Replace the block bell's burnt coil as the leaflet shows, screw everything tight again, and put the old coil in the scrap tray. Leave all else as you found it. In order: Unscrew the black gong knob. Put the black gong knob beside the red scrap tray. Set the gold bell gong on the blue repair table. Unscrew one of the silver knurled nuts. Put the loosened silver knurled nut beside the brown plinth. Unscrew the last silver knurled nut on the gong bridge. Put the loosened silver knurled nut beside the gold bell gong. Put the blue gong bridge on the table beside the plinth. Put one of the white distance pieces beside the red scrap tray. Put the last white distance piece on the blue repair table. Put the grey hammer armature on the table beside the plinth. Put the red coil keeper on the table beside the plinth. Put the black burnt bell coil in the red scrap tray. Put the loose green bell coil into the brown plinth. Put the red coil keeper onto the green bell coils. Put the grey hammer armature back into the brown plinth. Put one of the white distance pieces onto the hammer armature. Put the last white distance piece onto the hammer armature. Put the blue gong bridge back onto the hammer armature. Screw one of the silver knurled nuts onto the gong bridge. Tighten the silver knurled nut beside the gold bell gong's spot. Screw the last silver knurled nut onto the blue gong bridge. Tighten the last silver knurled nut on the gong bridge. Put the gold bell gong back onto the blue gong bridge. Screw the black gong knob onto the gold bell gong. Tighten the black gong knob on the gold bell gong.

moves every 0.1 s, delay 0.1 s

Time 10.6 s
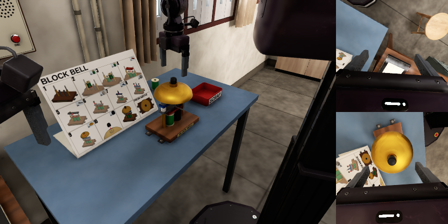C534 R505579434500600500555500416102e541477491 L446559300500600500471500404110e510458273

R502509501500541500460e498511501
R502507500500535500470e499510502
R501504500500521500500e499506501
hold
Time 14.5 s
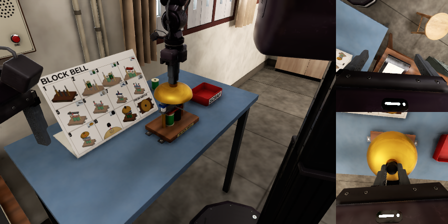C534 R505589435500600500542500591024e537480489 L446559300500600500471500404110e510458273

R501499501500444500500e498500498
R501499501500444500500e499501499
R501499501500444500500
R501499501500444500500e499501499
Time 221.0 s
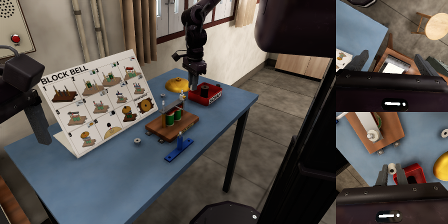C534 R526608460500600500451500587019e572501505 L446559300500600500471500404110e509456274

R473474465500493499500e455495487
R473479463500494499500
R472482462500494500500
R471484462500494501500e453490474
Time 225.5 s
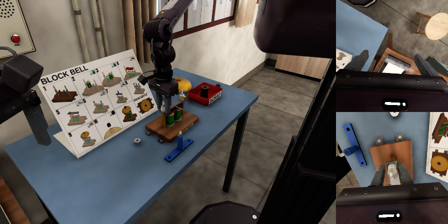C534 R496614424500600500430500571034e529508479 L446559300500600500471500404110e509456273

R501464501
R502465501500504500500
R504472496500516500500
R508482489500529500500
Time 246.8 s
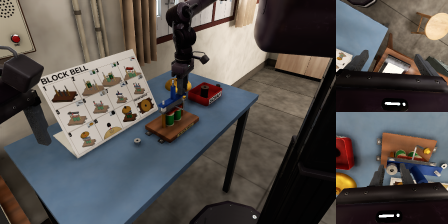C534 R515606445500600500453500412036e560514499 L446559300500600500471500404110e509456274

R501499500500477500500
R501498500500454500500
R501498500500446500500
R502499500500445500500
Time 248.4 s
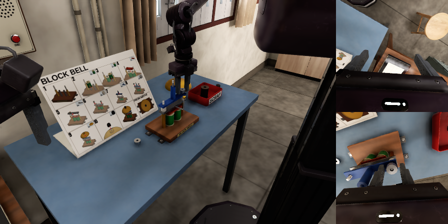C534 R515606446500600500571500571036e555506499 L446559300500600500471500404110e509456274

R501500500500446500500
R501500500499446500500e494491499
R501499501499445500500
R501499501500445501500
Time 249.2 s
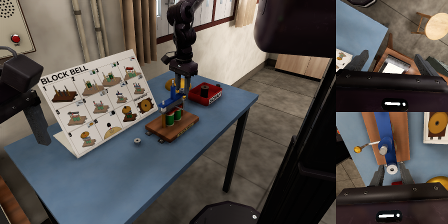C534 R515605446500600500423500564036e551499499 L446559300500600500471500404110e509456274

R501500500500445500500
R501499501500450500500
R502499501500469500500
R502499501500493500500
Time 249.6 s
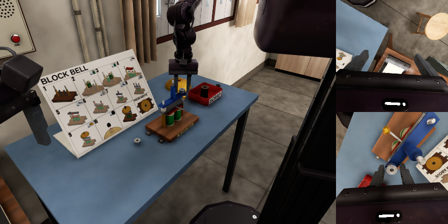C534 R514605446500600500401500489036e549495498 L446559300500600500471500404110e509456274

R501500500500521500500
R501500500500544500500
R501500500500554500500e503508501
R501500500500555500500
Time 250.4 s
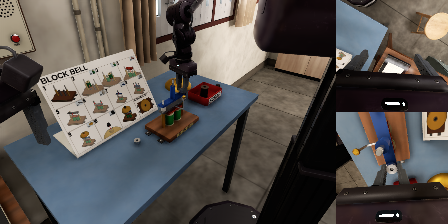C534 R515605446500600500444500583024e552500499 L446559300500600500471500404110e509456274

R502500501500555500500
R502500500500555500490
R502500500500555500500
R502500500500555500500e501505500
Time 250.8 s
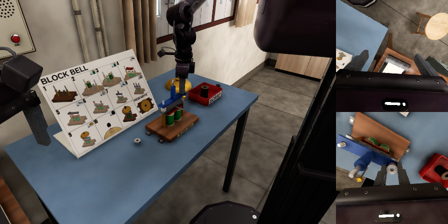C534 R515605446500600500525500597024e554504499 L446559300500600500471500404110e509456273

R502500500500555500500
R502500500500555500500
R502500500500556500500
R502500500500556500500
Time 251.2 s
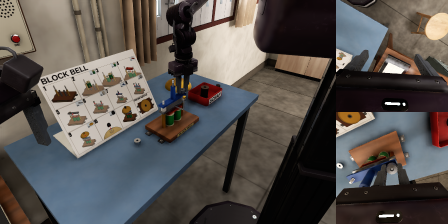C534 R515605446500600500589500547024e556506499 L446559300500600500471500404110e509456273

R501500500500555500500e500504499
R501500500500555500500
R501500500500555500500
R501500500500555500500
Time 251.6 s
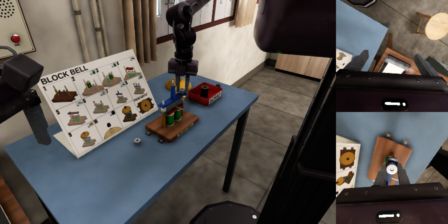C534 R515606446500600500593500464024e557509499 L446559300500600500471500404110e509456274

R501500500500555500500
R501500500500555500500e500504499
R501500501500555500500
R501501501500555500500
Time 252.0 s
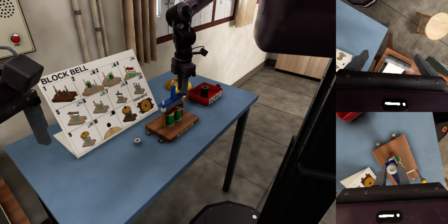C534 R515606446500600500536500407024e559512499 L446559300500600500471500404110e509456274

R501501501500555500500
R501501501500552500515e501504499
R501501501500537500512
R501501501500520500500
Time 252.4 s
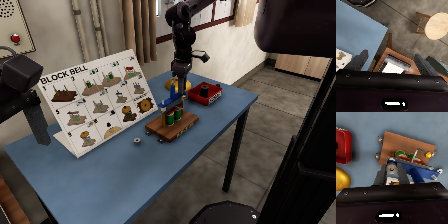C534 R515606446500600500456500410024e560514499 L446559300500600500471500404110e509456274

R501501501500508500500
hold
hold
R502499500
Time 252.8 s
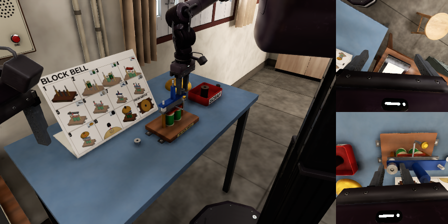C534 R515606446500600500441500420036e561515499 L446559300500600500471500404110e509456274

hold
hold
hold
hold
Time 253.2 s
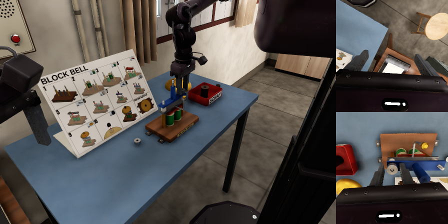C534 R515606446500600500441500419036e561514499 L446559300500600500471500404110e509456274

R501499500500477500500
R501499499500453500500
R501499499500445500500
R501499500500444500500e494493500
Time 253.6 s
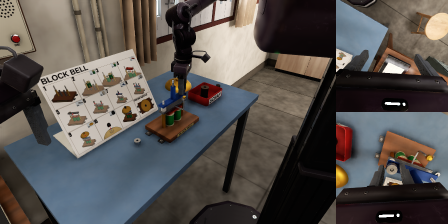C534 R515606445501600500482500402036e560514499 L446559300500600500471500404110e509456274

R501499500500444501500
R501500500500444501500
R501500501500444500500
R501499501500444500500e493493499
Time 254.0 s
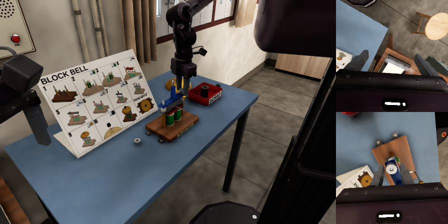C534 R515606445500600500563500422036e559511499 L446559300500600500471500404110e509456274

R501499500500444500500
R502499500500444500500
R501500500500444500500
R501500500500444500500e493492499
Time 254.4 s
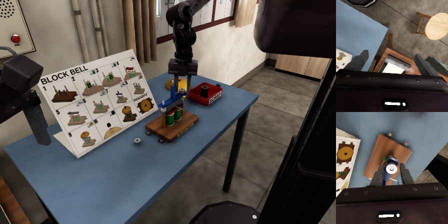C534 R515606445500600500600500496036e557509499 L446559300500600500471500404110e509456274

R501499500500444500500
R501499501500444500500
R501500501500445500500
R501500501500445500500e494493499
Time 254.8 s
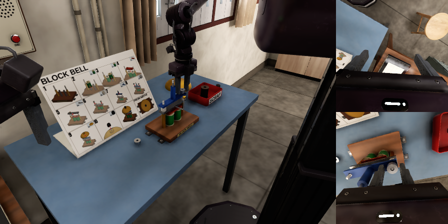C534 R515606445500600500569500573036e555506499 L446559300500600500471500404110e509456274

R502499501500444500500
R502499500499444500500
R501499500499444500500e495492499
R501499500500444501500
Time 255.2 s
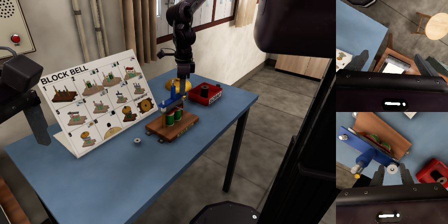C534 R515606445501600500490500600036e553503499 L446559300500600500471500404110e509456274

R501500500500444501500
R502500500500444500500e492492496
R501500500500444500500
R501499501500444500480
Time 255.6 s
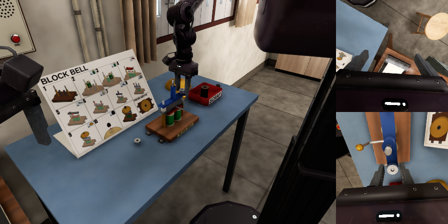C534 R515606445500600500419500558036e551499498 L446559300500600500471500404110e509456274

R501499501500445500500
R502500500500449500500e492490497
R501500500500468500500
R501499501500492500500
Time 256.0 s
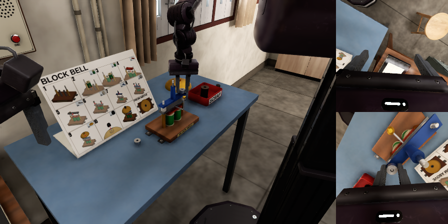C534 R515606445500600500401500484025e549495497 L446559300500600500471500404110e509456274

R501499501500522500500
R501499500500545500500
R501499500500554500500
R501499500500555500500
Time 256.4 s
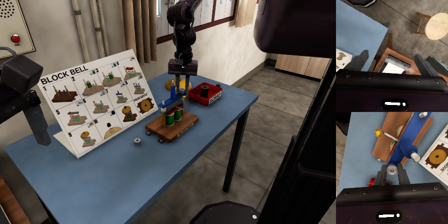C534 R515606445500600500403500525024e549497498 L446559300500600500471500404110e509456274

R501499500500555500500
R502499500500555500500e504506502
R502499500500555500500
R502499500500555500500
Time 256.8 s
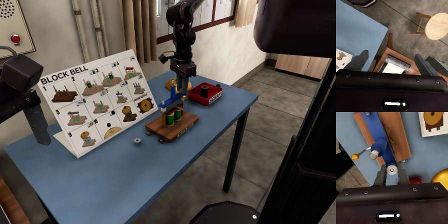C534 R514606446500600500454500589024e552500499 L446559300500600500471500404110e509456273

R502499500500555500500
R502499499500555500500e502506500
R502499499500555500500
R502499499500555500500
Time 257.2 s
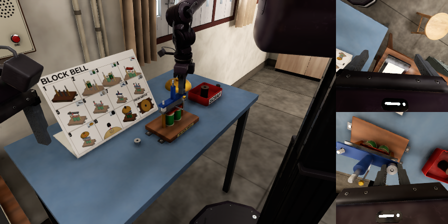C534 R514606446500600500536500593024e554504499 L446559300500600500471500404110e509456273

R502499499500555500500
R502499499500555500500e501504500
R502499499500555500500
R502499498500555500500
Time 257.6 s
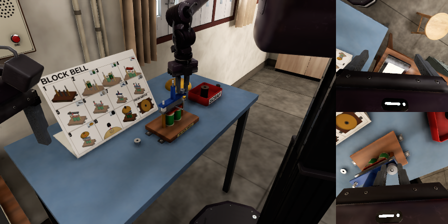C534 R515606446500600500593500536024e556506499 L446559300500600500471500404110e509456273

R501499498500555500500
R501499498500555500500
R501499498500555501500e501504499
R500499498500555501500
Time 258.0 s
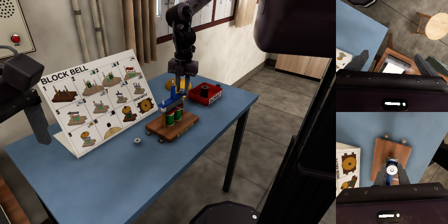C534 R515606446500600500589500454024e558510499 L446559300500600500471500404110e509456274

R500499499500555500500
R500499499500555500500
R500499499500555501500
R500499499500555501500e501504499
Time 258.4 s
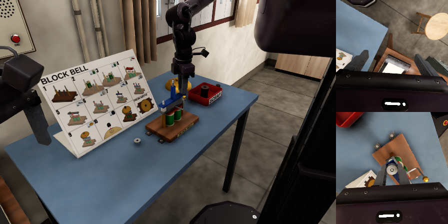C534 R515606446501600500526500403024e559512499 L446559300500600500471500404110e509456274

R500499499500555501500
R500499499500552501514
R500499500500537500512
R500499500500520500500
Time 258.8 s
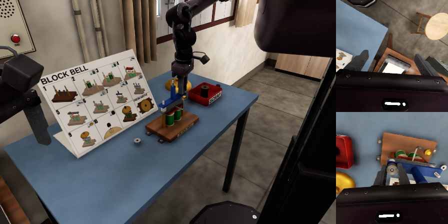C534 R515606445500600500450500414024e560515499 L446559300500600500471500404110e509456274

R500499500500508501500
hold
R502500500500500500500
hold
hold
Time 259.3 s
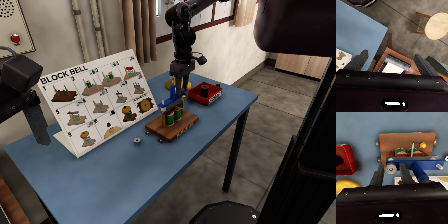C534 R515606445500600500440500420036e561515499 L446559300500600500471500404110e509456274

R501499501
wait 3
R501500500500476500500e495496500
R502500501500453500500
R501500501500445500500
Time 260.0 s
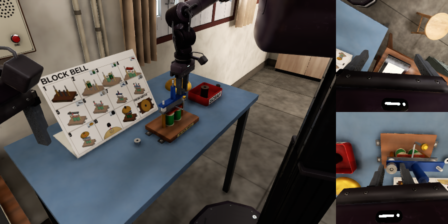C534 R515606445500600500452500412036e560514499 L446559300500600500471500404110e509456274

R501500500500444500500
R501500500500444500500e495493501
R501500501500444500500
R501499501500444500500
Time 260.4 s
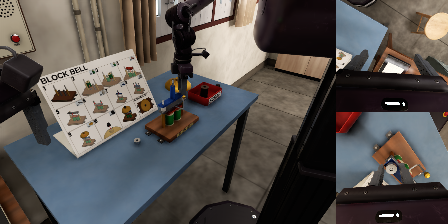C534 R515606445500600500534500406036e559512499 L446559300500600500471500404110e509456274

R502500500500444500500
R502500500500444500500e495492501
R502500500500444500500
R500499500500444500500
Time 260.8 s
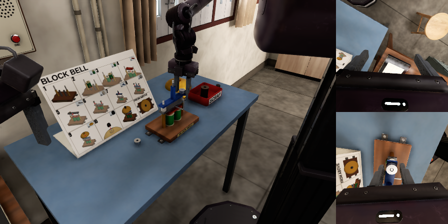C534 R515606445500600500593500464036e557509499 L446559300500600500471500404110e509456274

R501499501500444500500
R501499501500444500500e495492500
R501499501500444500500
R501499500499444500500
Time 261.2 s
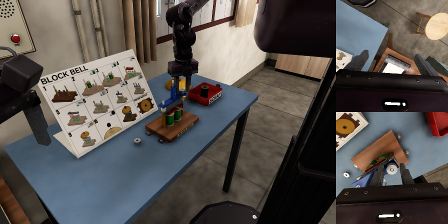C534 R515606446500600500588500547036e555507499 L446559300500600500471500404110e509456274

R502500501499444500500
R502500501500444500500e493491499
R501499500500444501500
R501499500500444501500
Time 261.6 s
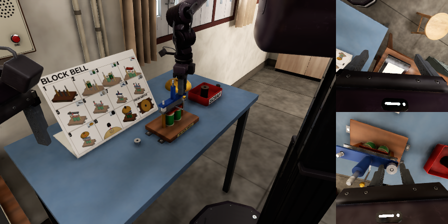C534 R515606446501600500523500597036e554503499 L446559300500600500471500404110e509456274

R501500500500444500500
R501500500500444500500
R501500501500444500500e493491498
R502500500500444500500
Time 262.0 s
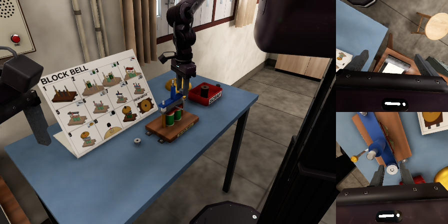C534 R515606446500600500441500581036e552501499 L446559300500600500471500404110e509456274

R501499500500444500480
R501499500500444500500
R501500500500448500500e492490497
R501500501500468500500
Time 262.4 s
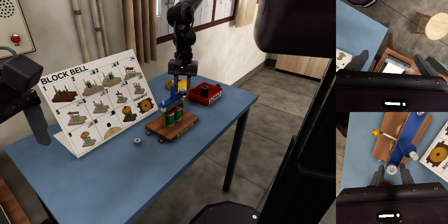C534 R515606446500600500400500509036e549497498 L446559300500600500471500404110e509456274

R501499501500493500500
R501499501500522500500
R501499501500544500500
R501499501500553500500
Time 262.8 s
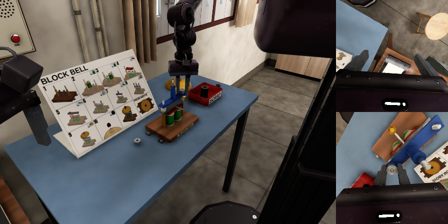C534 R515606445500600500400500495025e549496497 L446559300500600500471500404110e509456274

R501499501500555500500
R501499501500555500500e503506501
R501499501500555500500
R502499500500555500500
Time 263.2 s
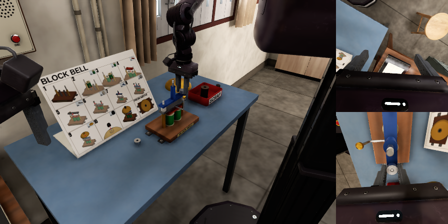C534 R515606446500600500428500570025e551500498 L446559300500600500471500404110e509456274

R502499500500556500500
R502499500500555500500
R502499500500555500500e503505501
R502499500500555500500
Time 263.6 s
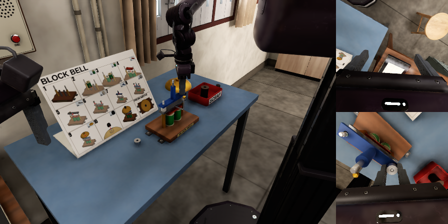C534 R515606446500600500504500600025e554504499 L446559300500600500471500404110e509456273

R501499500500555500500
R501499500500555500500
R501499500500555500500e501504500
R501499500500555500500
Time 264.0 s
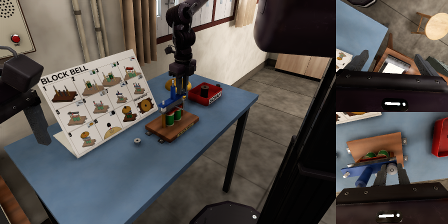C534 R515606446500600500578500563025e556507499 L446559300500600500471500404110e509456273

R501499500500555500500
R501499500500555500500
R501499500500555500500
R501499500500555500500e500505498
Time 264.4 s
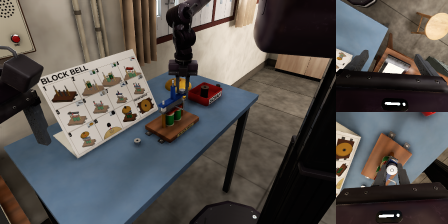C534 R515606446500600500599500485025e558509499 L446559300500600500471500404110e509456274

R501499500500556500500
R501499500500556500500
R501499500500555500500
R500499500500555500500e499504498
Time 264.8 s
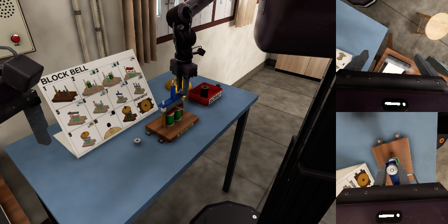C534 R515607446500600500554500416025e559512499 L446559300500600500471500404110e509456274

R500499500500555500500
R500499500500555500500
R500499501500552500515
R500499501500537500511
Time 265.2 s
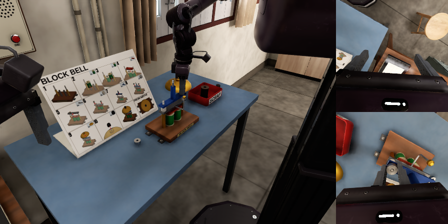C534 R515607446500600500474500404025e560514499 L446559300500600500471500404110e509456274

R500499501500520500500
R500499501500508500500
hold
hold
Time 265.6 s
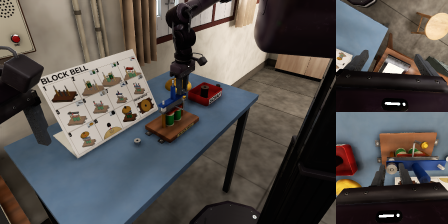C534 R514606446500600500440500420036e561516499 L446559300500600500471500404110e509456274

hold
hold
hold
hold
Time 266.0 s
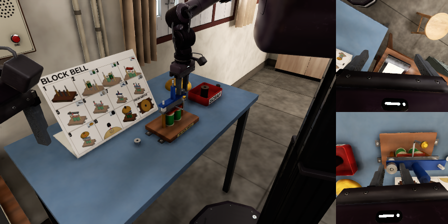C534 R514606446500600500440500420036e561516499 L446559300500600500471500404110e509456274

hold
R502500500500476500500e496495500
R502499500500453500500
R501498500500445500500
R501499500500444500500
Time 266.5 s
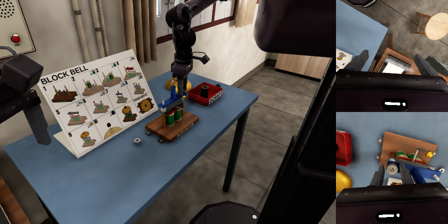C534 R515606446500600500472500404036e560514499 L446559300500600500471500404110e509456274

R501500500500444500500
R501500500500444500500e493493500
R502500500500444500500
R501499500500444501500
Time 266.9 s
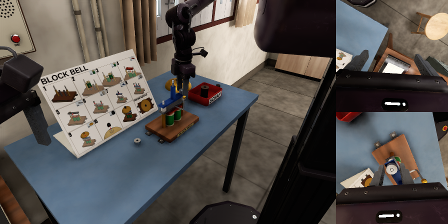C534 R515606446500600500553500415036e558512499 L446559300500600500471500404110e509456274

R501499500500444500500
R502499501500444500500e495492500
R501499501500444500500
R501499501500444500500
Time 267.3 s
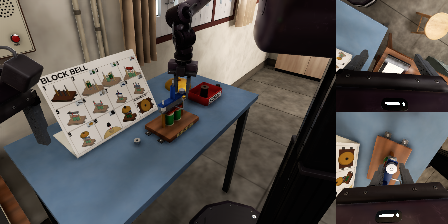C534 R515606445500600500599500485036e557509499 L446559300500600500471500404110e509456274

R502500500500445500500
R502500500500444500500e495493500
R501499501499444500500
R501499501500444500500
